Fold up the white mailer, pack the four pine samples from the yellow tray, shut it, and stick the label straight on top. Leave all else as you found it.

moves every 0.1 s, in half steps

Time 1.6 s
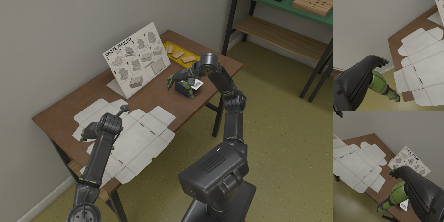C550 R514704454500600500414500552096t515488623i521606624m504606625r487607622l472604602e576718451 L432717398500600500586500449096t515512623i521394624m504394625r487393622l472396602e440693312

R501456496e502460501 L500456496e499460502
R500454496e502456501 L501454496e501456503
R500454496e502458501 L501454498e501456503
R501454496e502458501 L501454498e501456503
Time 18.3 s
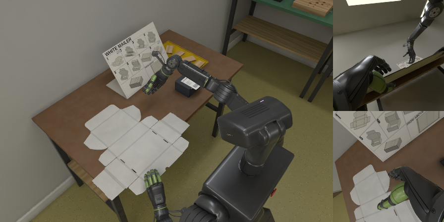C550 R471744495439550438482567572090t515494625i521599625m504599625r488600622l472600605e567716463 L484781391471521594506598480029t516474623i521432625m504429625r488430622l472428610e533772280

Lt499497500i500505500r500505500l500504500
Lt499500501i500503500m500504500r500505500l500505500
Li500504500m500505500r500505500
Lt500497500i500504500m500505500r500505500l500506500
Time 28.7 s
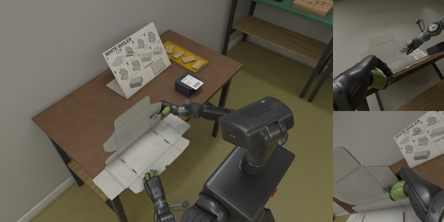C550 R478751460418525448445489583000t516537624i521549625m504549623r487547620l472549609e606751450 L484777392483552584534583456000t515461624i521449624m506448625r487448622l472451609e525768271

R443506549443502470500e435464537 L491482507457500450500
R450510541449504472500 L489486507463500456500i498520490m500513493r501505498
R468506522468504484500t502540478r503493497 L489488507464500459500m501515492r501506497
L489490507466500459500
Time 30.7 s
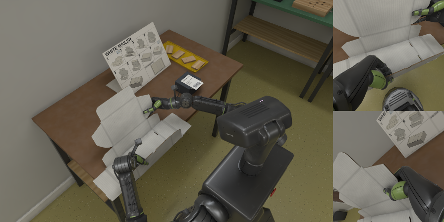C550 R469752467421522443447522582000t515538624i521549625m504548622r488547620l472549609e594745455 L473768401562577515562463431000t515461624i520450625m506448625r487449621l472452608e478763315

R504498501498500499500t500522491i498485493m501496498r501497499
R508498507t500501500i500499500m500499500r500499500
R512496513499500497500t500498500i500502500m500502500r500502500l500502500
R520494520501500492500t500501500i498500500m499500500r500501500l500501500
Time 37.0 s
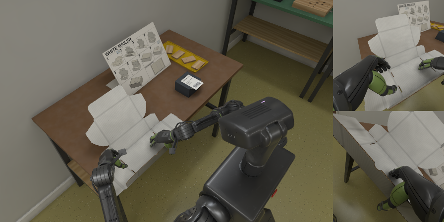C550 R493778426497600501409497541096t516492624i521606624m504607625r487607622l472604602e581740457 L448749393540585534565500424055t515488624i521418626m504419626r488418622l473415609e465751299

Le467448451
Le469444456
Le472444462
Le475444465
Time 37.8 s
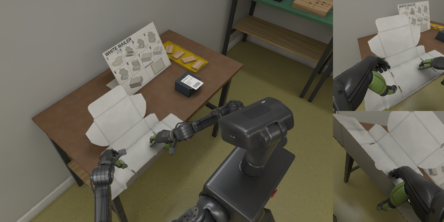C550 R493778426497600501409497541096t516492624i521606624m504607625r487607622l472604602e581740457 L448749393540585534565500424055t515488624i521418626m504419626r488418622l473415609e455732286

hold
hold
hold
hold
hold
hold
hold
hold
hold
hold
hold
Rt501500500m501501502
hold
hold
hold
hold
Rt499500500
Rm502501501
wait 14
Rt499501500
hold
hold
hold
hold
hold
hold
hold
Rt501500500
hold
hold
hold
hold
hold
hold
Rt499500500
hold
hold
hold
hold
hold
hold
hold
hold
hold
hold
L494502500503498499500t500501500i500499500m500499500r500499500
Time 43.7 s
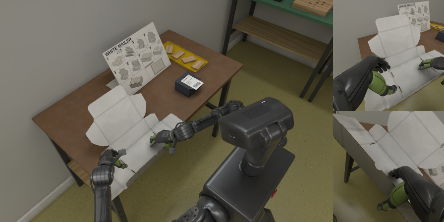C550 R493778426497600501409497541096t515492623i521606624m504606625r487607622l472604602e581740457 L448749393540585534565500424055t515488624i521418626m504418626r488418622l473415609e455732286

L470516484506492496500l500499500
L442532467508488490500t500502500i500498500m500498500r500498500l500498500
L426538459511486487500m500498500
L424540465511484489500i500498500
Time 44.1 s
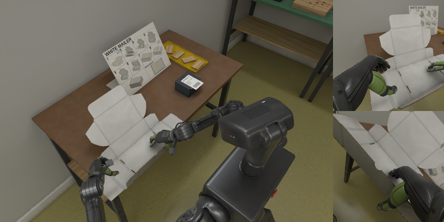C550 R493778426497600501409497541096t515492623i521606624m504607625r487607622l472604602e581740457 L436755386543579544571500430059t515490624i521417626m504417626r488416622l473413609e458732279

L427544490507488494500r500499500
L432550515503494497500
L437554536500496500500
Rt501500500 L446556548497498501500
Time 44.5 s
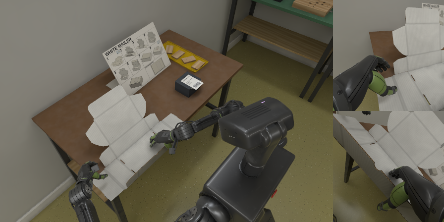C550 R493778426497600501409497541096t515492623i521606624m504607625r487607622l472604602e581740457 L422766390542577547575500433059t515490624i521416626m504416625r488415622l473413609e458737284

L462552556497500503500
L479546561497500503500
L512530560
L540514552
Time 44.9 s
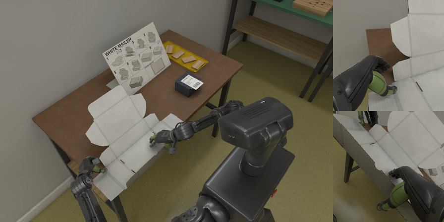C550 R492778426497600501409497541096t516492623i521606624m504606625r487607622l472604602e581740457 L420774402542578546574500433060t515490624i521416626m504416625r488415622l473413609e457742298

Rt499500500 L554492516496498505500
L555474480490500509500
L557464472488500510500
L564464490485500511500i500501500
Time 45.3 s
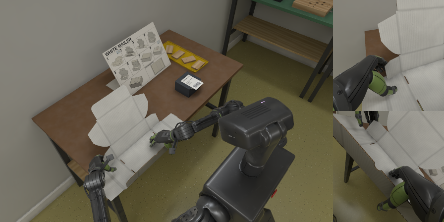C550 R492778426497600501409497541096t516492623i521606624m504606625r487607622l472604602e581740457 L432769399536584541575500434060t515490624i521415625m504416626r488415622l473413609e458740293

L570470513482502514500
L569474532478502519500
L562484551474502522500i501502500
L549490553477500521500t500501500i501501500m500499500l500499500
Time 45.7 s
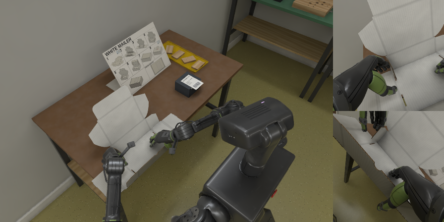C550 R493778426497600501409497541096t516492623i521606624m504606625r487607622l472604602e581740457 L446765406523594526575500434060t515490624i521416625m504416626r488415622l473413609e456740300

L513480516495502507500
Rm502501502 L484462475512502496500t500504500i501496500m500496500r500496500
L498448471508504514500i501495500l500499500
L532444489499508536500t500505500i500493500m500495500r500494500l500495499
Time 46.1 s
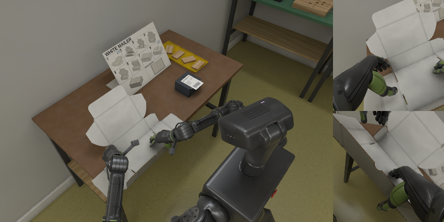C550 R492778426497600502409497541096t516492623i521606624m504606625r487607622l472604602e580740457 L447756403514595528573509432066t515494624i522412625m504413625r488412622l472411609e455738300

L542452486508510541500t500510500i500487500m500490500r500490500l500491497e497486475
L531468463521512534500t500506500i499494500m500495500r500495500l500495498
L517484438535514526500t500515499i499490500m500485500r500487500l500492496
L510496427544516521500t500512499i500492499m500488500r500491500l499490495
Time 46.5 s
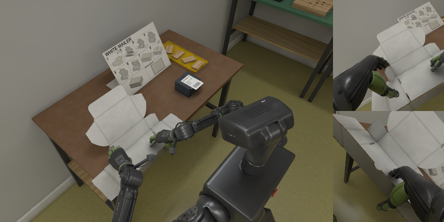C550 R493778426497600501409497541096t516492623i521606624m504606625r487607622l472604602e580740457 L452750394494589546561539432091t515506624i521400626m504401626r487400622l473405607e457736286

Rm501501501 L509506431540512519500i500492498r500492500e550464363
L509512443534508517500i500496499r500495500e548464396
L507522458529506515500e546480423
Rm502500501 L499548480516504508500e538514463
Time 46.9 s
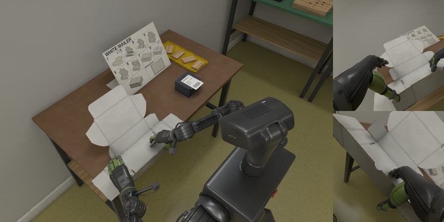C550 R493778426497600501409497541096t516492623i521606624m504607625r487607622l472604602e581740457 L454752383487574566551562440096t515512623i521396625m504394626r487393622l472396603e468729262

L485564505t501500500e522536500
L465542532496504499500t502501500e491526529
Rm502499502 L456514550492508499500e463502546
L461500562490510498500e450490558
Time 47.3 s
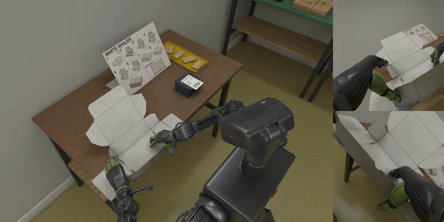C550 R493778426497600501409497541096t516492623i521606624m504607625r487607622l472604602e581740457 L448760390490576564549560436096t517514622i521396625m504394626r487393622l472396603e467734266

Rm502499502 L475498567490510498500t499499501e453490563
Rm502499502 L491498569490512498500t498497501
Rm502499502 L506500569490512498500
L520502565488512498500t498496502
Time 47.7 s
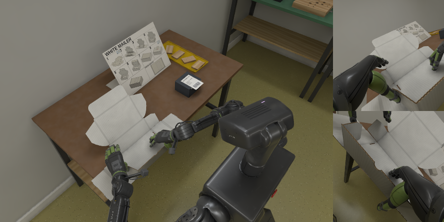C550 R492778426497600501409497541096t516492623i521606624m504607625r487607622l472604602e580740457 L447760404497581558543554428096t515514622i521395625m504394626r487393622l472396603e457732280

Rm502499502 L535504560486512497500t499496501
L544504553482512497500t500496501
L552504543478512496500
L558504528477512493500t502497502
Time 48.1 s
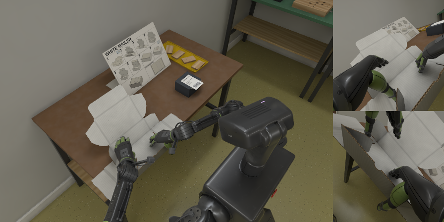C550 R492778426497600501409497541096t516492623i521606624m504607625r487607622l472604602e580740457 L458761414504589546537541417096t513511623i521395625m504394626r487393622l472396603e452730295

L548500514481508493500t503498501
L494484498502498501500
Rm501499502 L445470481521490506500t503501500i500499500r500501500
L430458459528486506500t502502500
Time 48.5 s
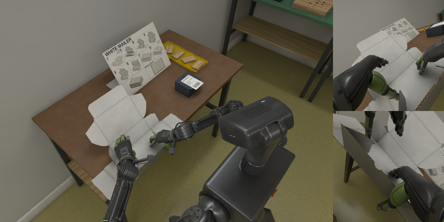C550 R492778426497600501409497541096t516492623i521606624m504607625r487607622l472604602e580740457 L455757412502587550539545420096t515509624i521395624m504394626r487393622l472396603e451729294

L445454443525482507500t501496501i500505501m500505500r500505500l500504502e516490423
L465462427518478513500t500495501i500506501e527494418
L482476416513474516500t499494501i500507501m500511500r500511500l500509504
L489490410511472517500t499496500i500505500m500510500r500510500
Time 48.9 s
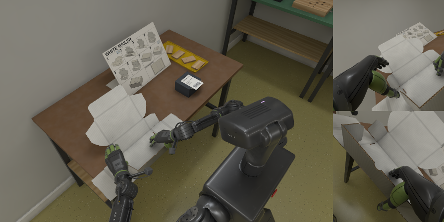C550 R492778426497600501409497541096t516492623i521606624m504607625r487607622l472604602e581740457 L447749396485579560546559434087t516504625i521402626m504402626r488402622l473406607e457728277

L491504411508472518500t499491500i500509500m500511500r500511500l500505502
L492526414507476520500t500494501i500503501m500499500r500503500l500498499
L492548420506480519500t500481501i500510501m500502500r500503500l500499500e542490439
L491560428504482518500t500499499i500503499m500505499r500504500l499501500e537494452
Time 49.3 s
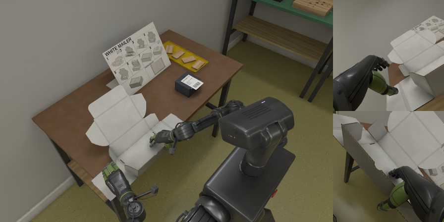C550 R492778426497600501409497541096t516492623i521606624m504607625r487607622l472604602e581740457 L445756377464572560547569445068t515491626i521411627m504407626r488409622l473409609e467726261

Rm502498501 L489566434504484518500t500496499i500507499m500510500r500504500l499504501e535502464
L491572439504484518500t500505499i500499499m500505500r500504500e533512474
L492576448503486516500t500499499i500503500m500503500r500504500l500502500
L493584474501492509500t500494500i500504500m500502500
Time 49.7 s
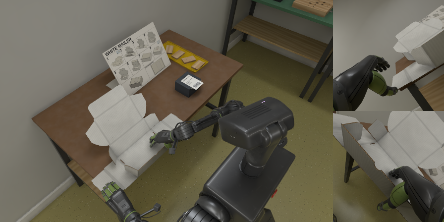C550 R493778426497600501409497541096t516492623i521606624m504607625r487607622l472604602e581740457 L443771364449564557543576452063t515492625i521414625m504415625r488414622l472414609e474728255

L493584497t501478498i500513499m500506499
Rm502497502 L493552506t500492500i500504500m500503500
Lt500505500i500497500m500499500
hold
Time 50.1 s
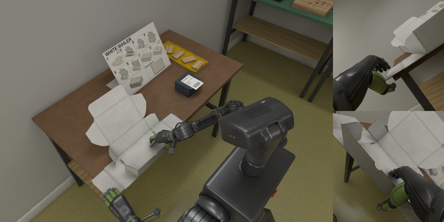C550 R493778426497600501409497541096t516492623i521606624m504607625r487607622l472604602e581740457 L442780364449564557543577453053t515485625i521418625m504417625r488415622l473413609e477736256

Rm501496503 Lt500509500i500496500
hold
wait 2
L497498503
hold
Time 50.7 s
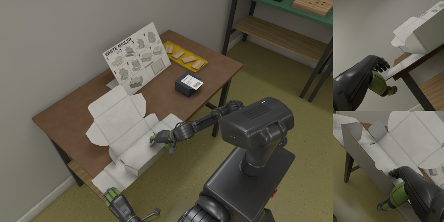C550 R492778426497600501409497541096t516492623i521606624m504607625r487607622l472604602e581740457 L442780364449564557543577452060t515491624i521416625m504416625r488415622l473413609e477736256

Rm502496502
hold
hold
hold
hold
hold
hold
hold
hold
hold
hold
hold
Rm502495502
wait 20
Rm501495503
hold
hold
hold
hold
Rm501495502
hold
hold
hold
hold
hold
Rm502496501
hold
hold
hold
hold
hold
Rm502495503
hold
hold
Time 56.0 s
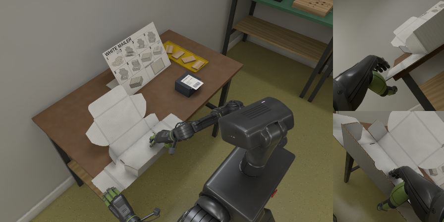C550 R492778426497600501409497541096t516492623i521606624m504607625r487607622l472604602e580740457 L442780364449564557543577452060t515491624i521416625m504416625r488415622l473413609e477736256

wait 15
Rm501495503
hold
hold
hold
hold
Rm502495502
hold
hold
hold
hold
hold
Rm501495501
hold
hold
hold
hold
hold
Rm502495503
hold
hold
R502522501t500503501i500497501m502490503r500497500l500498501
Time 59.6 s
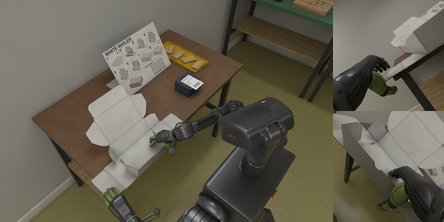C550 R492778426497600501409497541096t516492623i521606624m504607625r487607622l472604602e581740457 L442780364449564557543577452060t515491624i521416625m504416625r488415622l473413609e477736256

R497524501t500506502i500495501m501491501r500495500l500497502
R495524502t499505501m500494500
R497524503t499502500i500497500m500499500r500495500l500498501
R499522502t500508501i500497501m500499501r500495500l501496502
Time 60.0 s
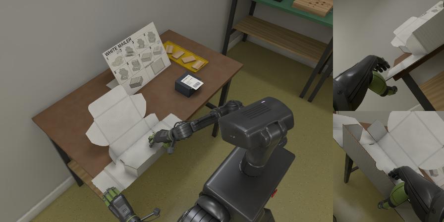C550 R491779427497600501409497541090t515496624i521600625m504602624r487601622l472601604e580740457 L442780365449564557543577452060t515491624i521416625m504416625r488415622l473413609e477736256

hold
Rt501509501i500495501m501498502r500496500l500496502
hold
Rt500504500l500498501
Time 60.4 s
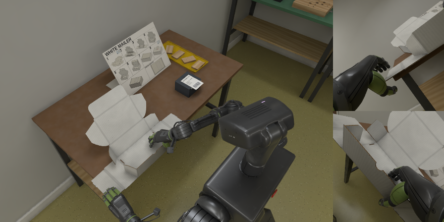C550 R491778427498600501409497541080t515505625i521598626m504600624r488596622l472597606e579740457 L442780364449564557543577452060t515491624i521416625m504416625r488415622l473413609e477736256

Rt500503500i500495501m500497502r500498500l500498501
Rt500502500r500498500l500498501 L497500503
R510522497t500498500i500498500m500499502r500501500l501500500 L475498521
R515522493t500490500i500503500m501503502r500507500l500505498 L450492541t500501500i500499500m500499500r500499500l500499500
R515522495t500483498i500507498m501505501r500512500l500508496 L450466537500490494500
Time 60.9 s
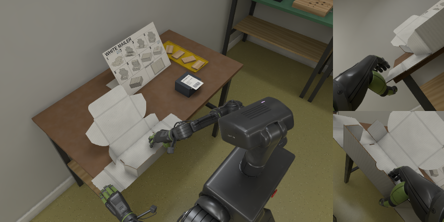C550 R491778427497600501409497541083t515503625i521599626m503603624r488596622l473596606e580740457 L437779369449564557543576452060t515491624i521416625m504416625r488415622l472413609e476738259

R511522498t500484498i500507499r500510500l499508496 L467438520502480484500i500498500m500498500r500498500l500499500e475488514
Rt500488497i500506498m501502502 L485432505509478469500t500501500l500499500e473472505
R506520500t500493497m502500502 L489442502518482458500t500502500i500497500m500497500r500497500l500497500
Ri500504499m502499503 L486452508522488448500t500502500
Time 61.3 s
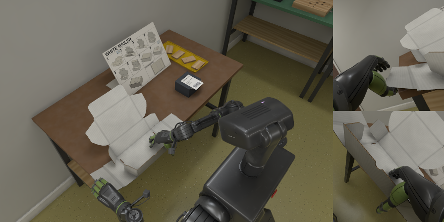C550 R492779426498600501409498541096t515485622i521607624m503608623r487606622l472604603e580740457 L432767370456571555565568465065t515494624i521414625m504414625r488413622l472411609e471734261

Rt500499499i501500500 L486456514522492446500t500503500i500496500m500496500r500496500
R504520501t499501501i500499501 L487460518521498444500t500505500i500495500m500495500r500495500l500496499
Rt499502501m503496503 L487466523519504443500i500496500m500496500l500497499
Rt499503501 L484478532516510442500t501510500i500492500m500492500r500492499l500493497
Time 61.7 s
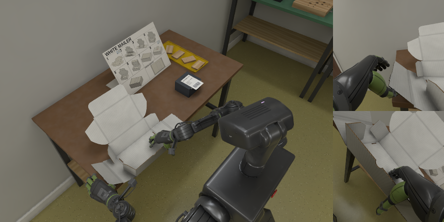C550 R492779426498600501409497541096t515484622i521606624m503610624r487606622l472604602e580740457 L430758374485574566588540475077t514500624i521408625m504408625r488408622l472407608e466726261

Rt499503501m503494503 L482494542515514444500t502506500i500496500m500496500r500496499l500496498
Rm503492503 L480502548514516445500t503512498i500493500m500489500r500490500l500492496
Rt500503501m503490504 L484506547512516451500t503508498i500495500e467482537
Rm503489504 L487506546512514456500t503510497i500493499m500491500r500493500l499491496e466478539
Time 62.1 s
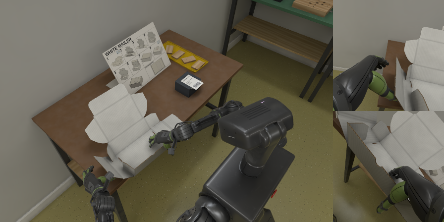C550 R492779426498600501409497541096t515487623i521606624m503611624r487606622l472604602e580740457 L428758384521565573594506467096t514513622i521400625m504398625r487398622l473402605e460722267

Rm503489504 L484506541514510458500i500494499r500495500e473488539
R506522500493498489500m503488503 L483506540515506461500t504503498
Rm503488503 L480510546516506459500t504500499e486530548
Rt499499500m503487503 L478518554520504452500t504497500e498566561
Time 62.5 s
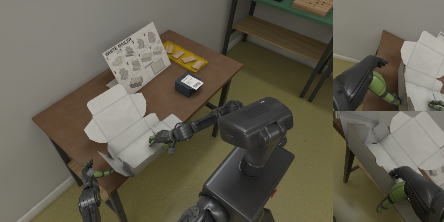C550 R492778426497600502409497541096t515488623i521606624m504610625r487606622l472604602e580740457 L424759393544547577590482460096t515519620i521394624m504394625r487393622l472396602e455723277

Rt499497499 L480522563525506450500t500495502
Rt499496498m503486502 L489520569528514455500t498493502
R510522497t499495497 L498512572525524462500t502494502
Rt499497498m502486502 L509508572516532463500t501494502
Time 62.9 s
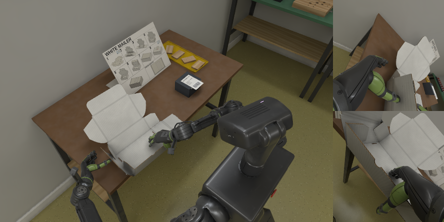C550 R491778427497600502409497541096t515485622i521606624m504609625r487606622l472604602e580740457 L422762405561518577577464448096t514514621i521394624m504394625r487393622l472396602e457741297

Rt499499500m502486503 L521502570507536464500t505496501
Rt499501501 L531500565500534466500t498495501
Rt500503501m502485503 L532498551495526474500t502497501
L519500524494512487500t497497501
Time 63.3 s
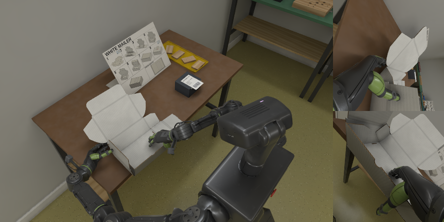C550 R491779427497600502409497541096t515484621i521606624m504609625r487606622l472604602e580740457 L428762420581494558547449428096t515511622i521394624m504394625r487393622l472396602e457739324

Rt500504501m502484503 L510498502498506499500t501493503i500504501m500505500r500505500l500503502
Rt500504502 L514496486499512508500t500494502
Rt500509503i500497501m502480502r500498500l500499501 L520492482498518510500t499493501m500512500r500511500l500508504
R508522497t500509503m502479502 L524492481498520510500m500511500r500511500l501508504
